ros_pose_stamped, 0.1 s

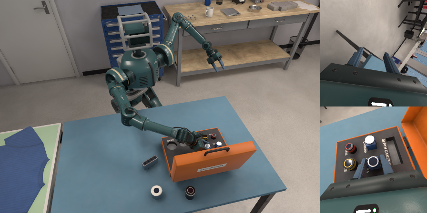R 697 -108 864, 41 62 -67, 83 -55 0, 39. L 357 523 918, 70 0 -71, 71 -1 70, 60. Base. Camera 1025 -789 1857, -52 51 -69, 71 70 -3
right_pose: {position: {x: 0.6969, y: -0.1085, z: 0.8641}, orientation: {x: -0.806, y: -0.431, z: -0.356, w: 0.193}}
right_gripper: {position: 0.0387}
left_pose: {position: {x: 0.3565, y: 0.5234, z: 0.9179}, orientation: {x: 0.656, y: 0.651, z: 0.269, w: 0.270}}
left_gripper: {position: 0.0596}
base: {forward: 0.0000, left: 0.0000, turn_left: 0.000}

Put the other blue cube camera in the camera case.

right_pose: {position: {x: 0.6968, y: -0.1085, z: 0.8640}, orientation: {x: -0.806, y: -0.431, z: -0.356, w: 0.193}}
right_gripper: {position: 0.0446}
left_pose: {position: {x: 0.3565, y: 0.5234, z: 0.9180}, orientation: {x: 0.656, y: 0.651, z: 0.270, w: 0.271}}
base: {forward: 0.0003, left: 0.0001, turn_left: 0.000}
